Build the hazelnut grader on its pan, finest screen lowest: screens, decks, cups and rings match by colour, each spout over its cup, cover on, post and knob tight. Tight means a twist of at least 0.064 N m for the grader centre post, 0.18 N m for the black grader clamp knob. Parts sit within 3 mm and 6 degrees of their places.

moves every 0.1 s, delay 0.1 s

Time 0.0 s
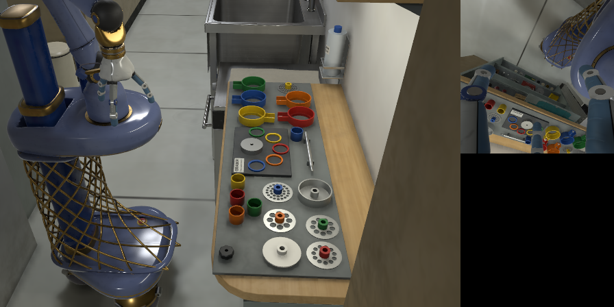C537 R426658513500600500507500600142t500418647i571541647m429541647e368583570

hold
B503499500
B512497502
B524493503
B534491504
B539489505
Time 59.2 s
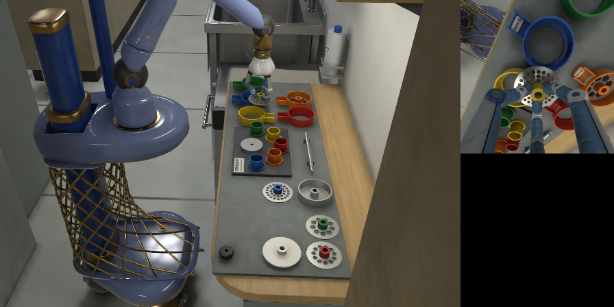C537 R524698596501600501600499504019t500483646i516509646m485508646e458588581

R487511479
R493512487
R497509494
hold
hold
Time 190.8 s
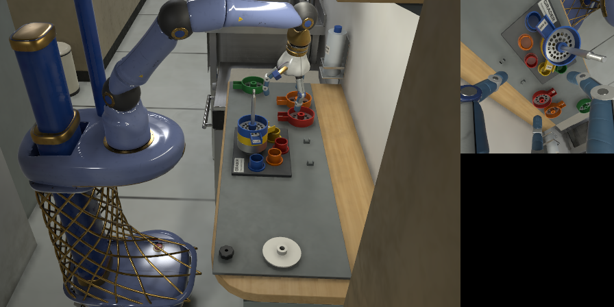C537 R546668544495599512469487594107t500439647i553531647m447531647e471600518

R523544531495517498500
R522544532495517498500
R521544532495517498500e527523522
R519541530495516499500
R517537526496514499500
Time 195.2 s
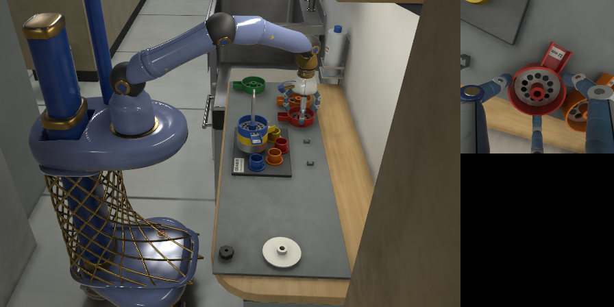C537 R563709588500600500512500599090t500446647i546526646m454526647e493621556

R499498499500501500500
R496493497500503500500
R493486493500506500500
R488478489500517500500
R485472486500529500500
R483469483500537500500
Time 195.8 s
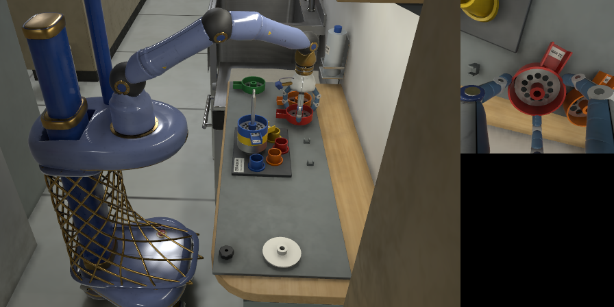C537 R560703585500600500529500596090t500446647i546526646m454526647e487612554

R482468481500539500500
R481467479500539501500
R481466479500539501500
R481467479500539501500
R481468479500539501500
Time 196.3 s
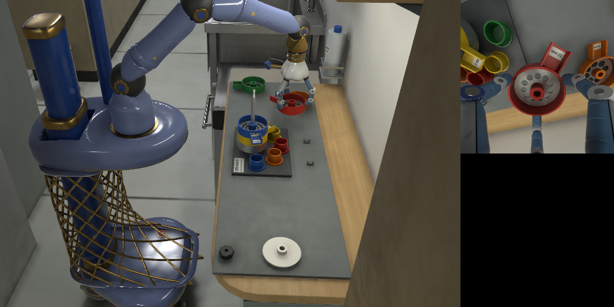C537 R550686575501600500583499555090t500446647i546526646m454526647e473598553

R481468480500539501500i487494499m514495499
R481468481500539501500
R481468481500539501500
R481468480500539500500
R481467479500539500500
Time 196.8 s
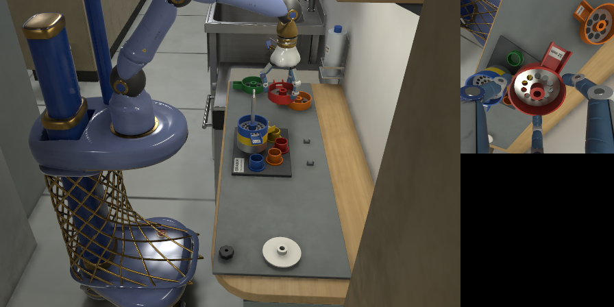C537 R540670564500600500599500488090t500446647i546526646m454526647e460589555

R481467480500539501500
R483467480500539501500
R484467480500539501500
R482469480500539501500
R479470479500539501500i486495499m513494499
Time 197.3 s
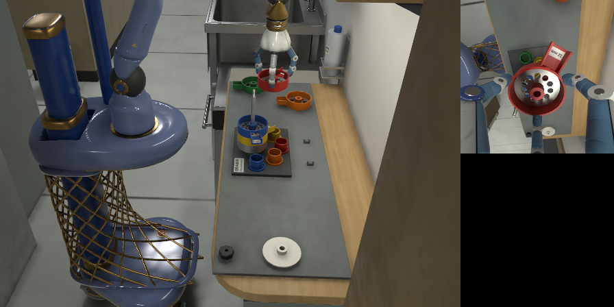C537 R531653554501600500567500426090t500446647i546526646m455526647e448583556

R477473477499539500500
R475479476499538500500
R478495479500537501500
R483511483500533501500
R490519489500524501500
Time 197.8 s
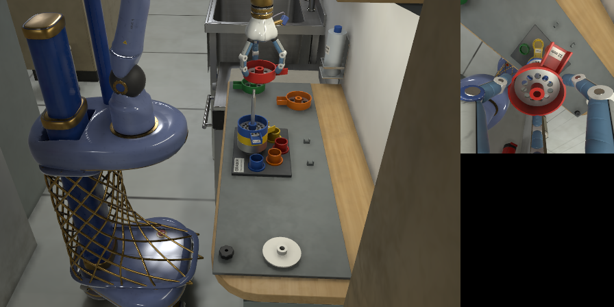C537 R519644543500600500505500400090t500446647i546527646m454526647e439580556

R495517495500514500500
R499510498
hold
R500500500
hold
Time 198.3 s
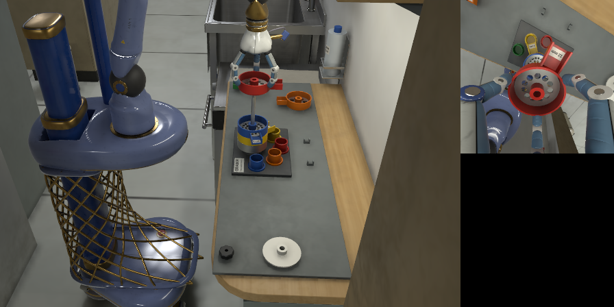C537 R517650541500600500487500401090t500446647i546527646m454526647e438580556

hold
R500502502
R500505503500499500500
R500508502
R500510501
R500512500
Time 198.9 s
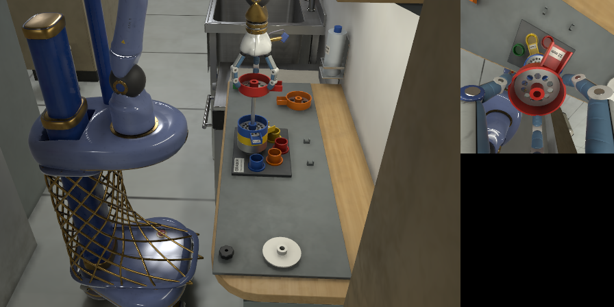C537 R517654542500600500488500401090t500446647i546527646m454526647e438580556

R500514500
R499517500
R499518500
R499520499
R500523499
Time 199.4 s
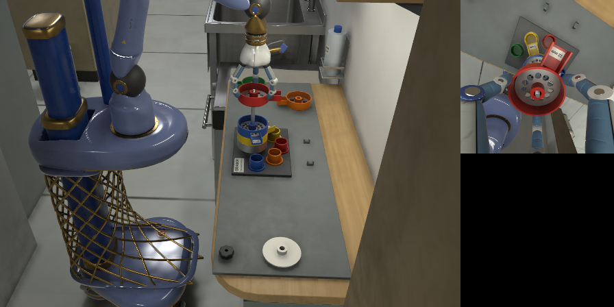C537 R517663542500600500488500401090t500446647i546527646m454526647e440581556

R500524500
R500523500
R499522500
R499520500
R500518500
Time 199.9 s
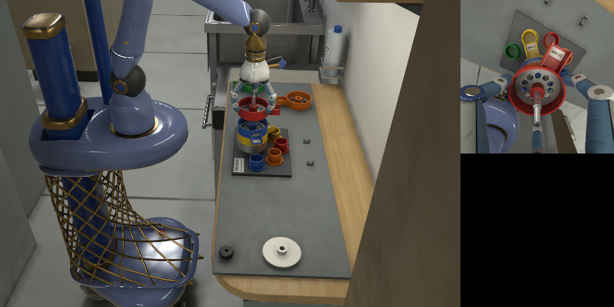C537 R517675542500600500488500401090t500446647i546527646m454526647e443582555

R500515499
R500512499
R500509500
R500508500
R500506500
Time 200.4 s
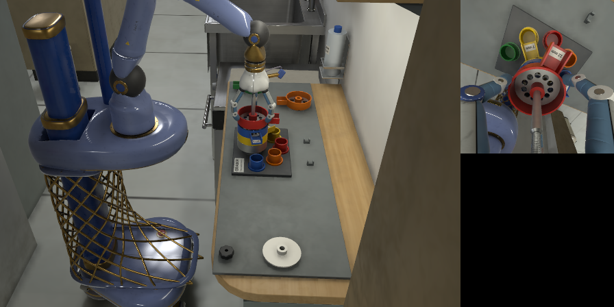C537 R517681541500600500488500401090t500446647i546527646m454526647e446583555

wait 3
R500500500t500505500i489497500m511496500
Rt500502500i496499500m504499500
Rt500499500i501500500m499500500
Rt500498500i501500500m499500500
Rt500498500i502501500m499501500
Rt500498500i502501500m498501500
Rt500495500i505503500m495503500
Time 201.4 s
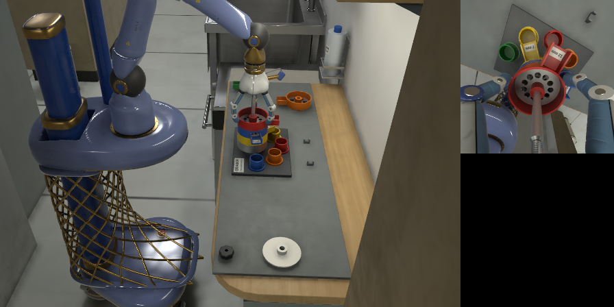C537 R517682541500600500488500401095t500444647i548528647m452528647e446583554

Rt500495500i505503500m494503500
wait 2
Rm499501500
hold
R500498501
R500491502
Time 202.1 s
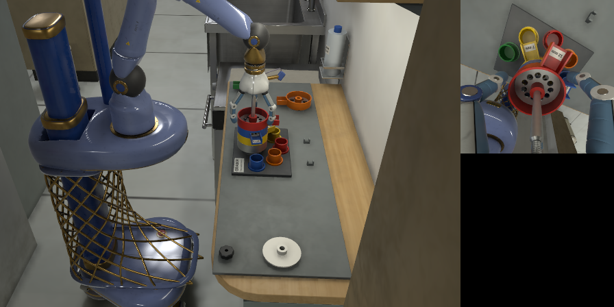C537 R517682541500600500488500401106t500439647i553531647m447531647e446583555

R500484506500498500500
R500484518500495500500
R502489531500493500500
R503497542500491500500
R503506549500490501500
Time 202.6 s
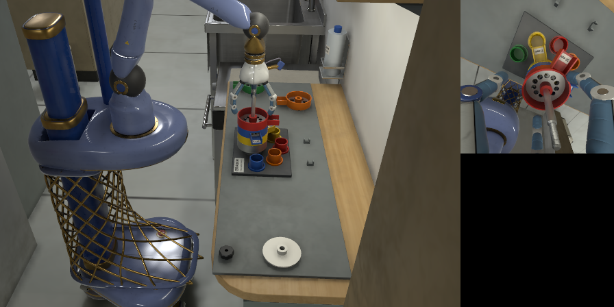C537 R518676551501600500496500400107t500439647i553531647m447531647e443582557

R502513551500489501500e509503505
R501516552500489500500
R501516552501489500500
R502515554501489500500
R504514552501489500500
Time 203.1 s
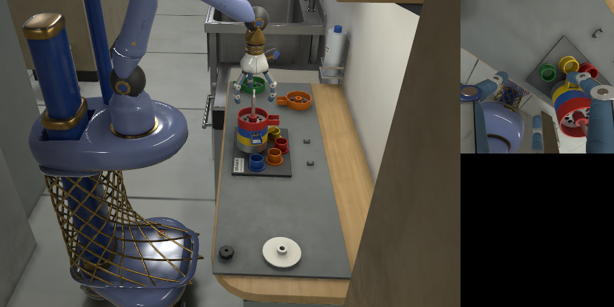C537 R519683578499600499515499401107t500439647i553531647m447531647e449584562

R503514552501489499500
R503514553501489499500
R502513553500489500500
R501513552500489500500
R501513553501488499500
